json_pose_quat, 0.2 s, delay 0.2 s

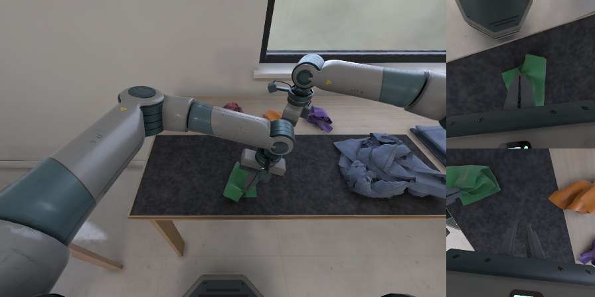R 616 -229 132, 0 0 -100, 87 -49 0, 20. L 464 -86 44, 1 22 -97, 16 96 22, 2. Base. Head 0 49. Camera 134 -2 630, 66 0 -75, 0 -100 0
{"right": {"position": [0.616, -0.229, 0.132], "rotation": [0.001, -0.865, -0.503, -0.001], "gripper": 0.020}, "left": {"position": [0.464, -0.086, 0.044], "rotation": [0.005, -0.079, -0.990, -0.112], "gripper": 0.002}, "base": [0.000, 0.000, 0.000], "head": [0.000, 0.851]}

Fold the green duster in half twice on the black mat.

{"left": {"position": [0.460, -0.097, 0.031], "rotation": [0.006, -0.014, -0.991, -0.132], "gripper": 0.000}}
